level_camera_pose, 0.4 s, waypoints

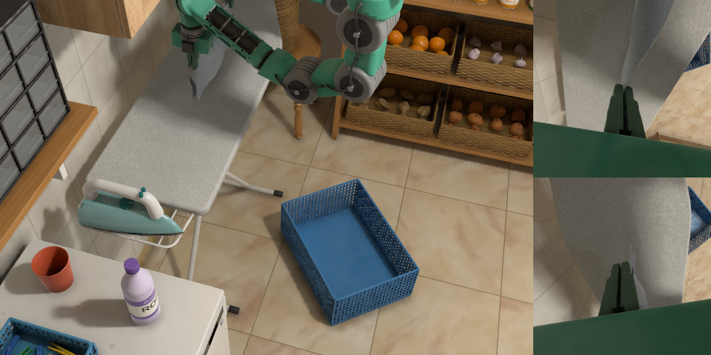R -125 1188 1780, -8 100 2, 95 8 -29, 2. L -222 1189 1461, -7 100 2, 95 8 -30, 2. Base. Camera 2218, 0 76 65, 100 0 0
R469797695492600502595508471002 L445797615493600502595508470002 B500500500

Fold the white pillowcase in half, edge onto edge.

R467801696464593512589538473004 L443801616463592511588538472000
